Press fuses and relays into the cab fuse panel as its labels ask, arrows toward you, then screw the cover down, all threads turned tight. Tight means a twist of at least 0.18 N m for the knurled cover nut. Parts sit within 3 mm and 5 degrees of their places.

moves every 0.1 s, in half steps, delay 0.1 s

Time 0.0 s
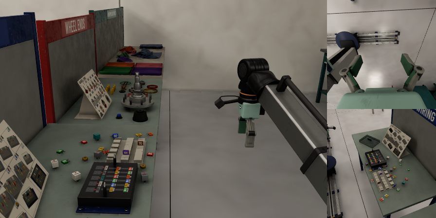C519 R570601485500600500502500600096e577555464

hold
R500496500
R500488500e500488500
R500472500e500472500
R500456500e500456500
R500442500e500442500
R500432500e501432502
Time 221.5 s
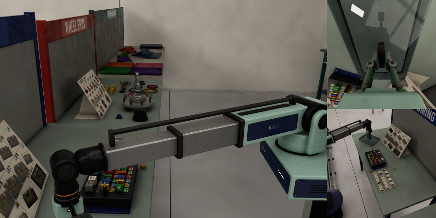C519 R440655436499600500415499448015e463599447

R511404586496512510500
R514412613497516508500
R516424629499520507500
R518440640500522504500
R519450646499522503500
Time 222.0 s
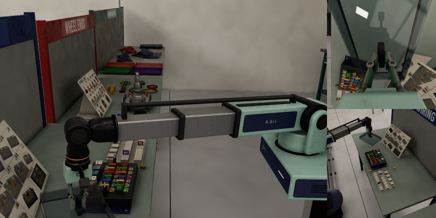C519 R442639455493600497410493456015e468584463

R520460650501524502500
R521466651500524500500
R521472651500526500500
R522478653502526499500
R522484653501526497500
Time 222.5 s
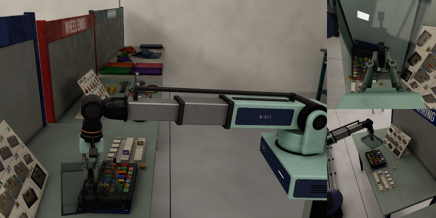C519 R446632485492600498404492472015e474577489

R522490653501526497500
R522496653500526496500
R522502653502528495500
R521508647502526495500
R518516635501524493500
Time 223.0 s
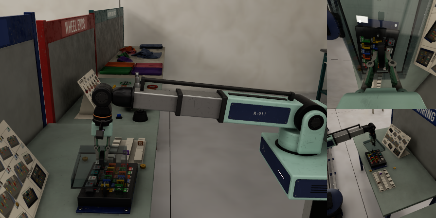C519 R450631515495600500401495490015e477576514

R516526608501520493500
R511536580501516493500
R506548547
R503558523
R501560508
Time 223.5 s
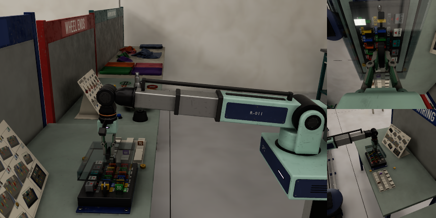C519 R452637533499600501400499502015e478581531

R501558502499500498500
R500538500
R502520499
hold
hold
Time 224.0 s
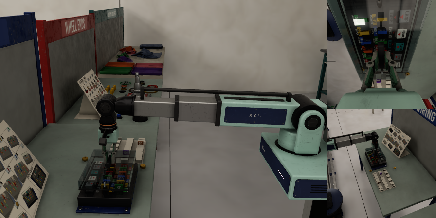C519 R452647534500600500400500502015e477590532

hold
R500498500
hold
R500502500
R500508500501500502500
R500514500
R502518499
R502520499
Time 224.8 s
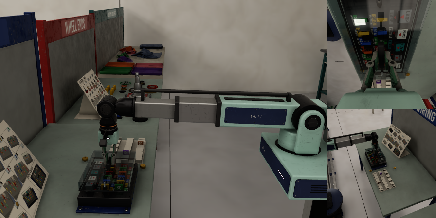C519 R452648534499600501400499502015e478591532

R502520499
R500518500
R500516500
R500512500
R500510500
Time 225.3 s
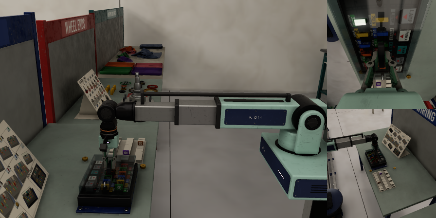C519 R452652534499600501400499502015e478595532

hold
hold
hold
R500504500500500500520
hold
hold
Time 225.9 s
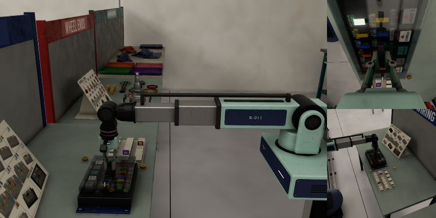C519 R452653534499600500400499502016e478596532

hold
hold
hold
R500490500
R500472500
R506446510502508504500
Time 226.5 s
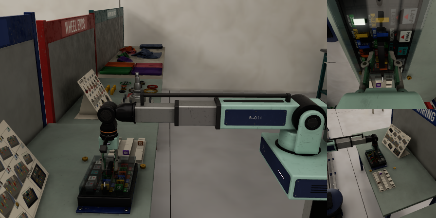C519 R452653534499600500400499502035e478596532

R519420525501520508500
R540418555499544513500
R563442586497572514500
R582478611496592512504
R591510623494604507500
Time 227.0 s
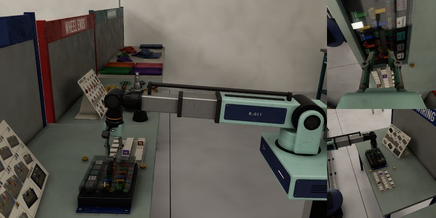C519 R457641540494600501402494521035e485585538

R594536624494606502500
R591558623493606499500
R585576612494598496500
R574592597494586492500
R559594575495566489500
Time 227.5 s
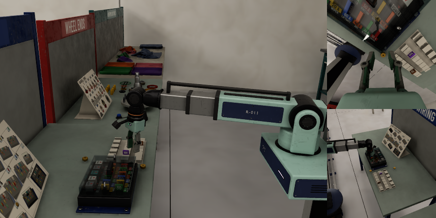C519 R475648565492600502440494580040e503591557

R540588551495544489500
R523568530498526490500
R512540513
R504518505
hold
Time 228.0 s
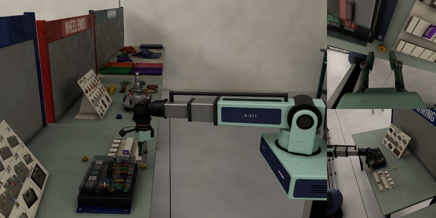C519 R483663575499600500467500595039e507604567

hold
hold
R500514500
R500526500
R500538500
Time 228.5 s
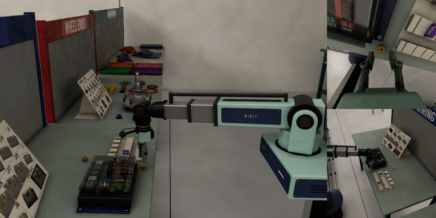C519 R483665575500600500468500595039e507605567

R500542500
R500540500498500501500
R500536500
R500528500
R500520500
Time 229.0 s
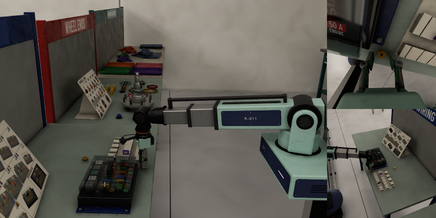C519 R483672575500600500468500595039e506611567

hold
hold
hold
R500500500500500500473
hold
hold
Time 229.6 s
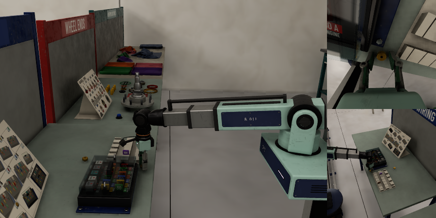C519 R483674575500600500468500595039e506613567

hold
hold
hold
R500498500
R500490500
R500480500
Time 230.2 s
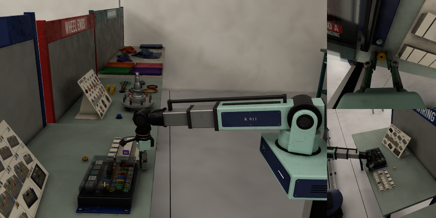C519 R483674575500600500468500595024e506613567

R500462500
R500450500
R500458500
R500474500
hold
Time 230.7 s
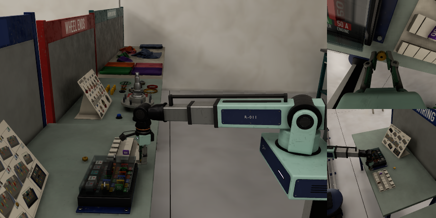C519 R483667575500600500468500595024e507608567

hold
hold
hold
R496464495502492506500
R491426484505482511500
R481390460508454514500
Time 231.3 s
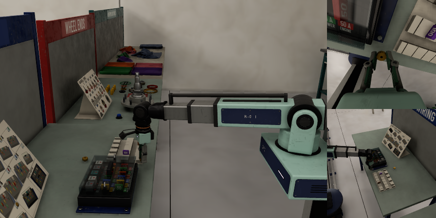C519 R482664575498600500466499594024e507606567

R471378434509426516500
R458386409512396513500
R449404391513376510500
R444426380513364505500
R443444376514360503500
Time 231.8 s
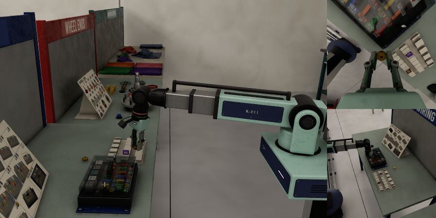C519 R476643560489599503420489559024e507588555

R442460375514358498500
R444472374514358497500
R443484372513358495500
R443492372513358495500
R443504372512358493500
